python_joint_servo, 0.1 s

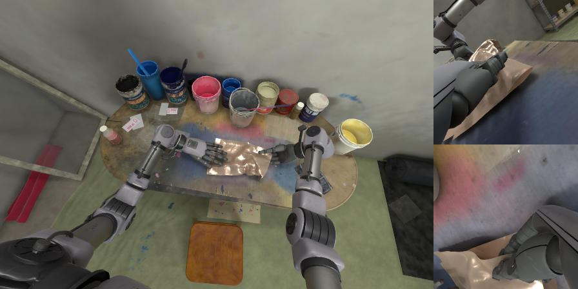R joints 45 -5 43 44 -100 60, 554 -29 556, -50 86 -9, 25 4 -97, 0, tips 16 41 126, 21 52 126, 5 54 127, -11 47 122, -28 48 109. L joints 7 17 93 76 -87 -76, 441 185 493, 6 -39 -92, -14 91 -40, 28, tips 56 -104 74, 30 -141 100, 5 -154 102, -20 -145 98, -45 -123 84. Torso joints 157. Base. Camera 215 25 1248, 38 18 -91, 42 -91 0
right.servo_j([0.785, -0.096, 0.751, 0.765, -1.745, 1.051])
right.gripper.move(0.000)
right.move_thumb(0.016, 0.041, 0.126)
right.move_index(0.021, 0.052, 0.126)
right.move_middle(0.005, 0.054, 0.127)
right.move_ring(-0.011, 0.047, 0.122)
right.move_little(-0.028, 0.048, 0.109)
left.servo_j([0.122, 0.296, 1.632, 1.330, -1.517, -1.325])
left.gripper.move(0.028)
left.move_thumb(0.056, -0.104, 0.074)
left.move_index(0.030, -0.141, 0.100)
left.move_middle(0.005, -0.154, 0.102)
left.move_ring(-0.020, -0.145, 0.098)
left.move_little(-0.045, -0.123, 0.084)
torso.move(0.157)
base.move(0.000, 0.000, 0.000)

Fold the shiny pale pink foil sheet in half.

right.servo_j([0.796, -0.102, 0.731, 0.757, -1.747, 1.036])
right.move_thumb(0.017, 0.065, 0.117)
right.move_index(0.020, 0.039, 0.121)
right.move_middle(0.005, 0.044, 0.122)
right.move_ring(-0.010, 0.047, 0.122)
right.move_little(-0.028, 0.049, 0.109)
left.servo_j([0.085, 0.301, 1.661, 1.326, -1.478, -1.322])
left.move_index(0.030, -0.144, 0.096)
left.move_ring(-0.020, -0.144, 0.098)
left.move_little(-0.044, -0.124, 0.084)
